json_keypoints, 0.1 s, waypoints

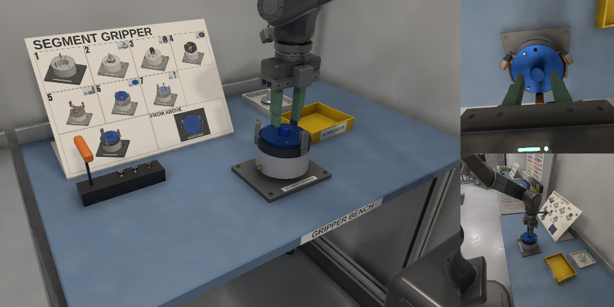R 472 107 139, 0 0 -100, -1 -100 0, 42. Base. Camera -38 579 459, 72 -48 -51, -55 -84 1
{"arm": {"points": [472.1, 107.3, 258.9, 472.1, 138.1, 138.8, 471.5, 76.4, 138.9]}, "base": [0.0, 0.0, 0.000]}

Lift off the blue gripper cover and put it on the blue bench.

{"arm": {"points": [472.7, 107.6, 242.3, 472.9, 138.6, 122.3, 472.2, 76.9, 122.3]}, "base": [-0.2, -0.2, 0.000]}
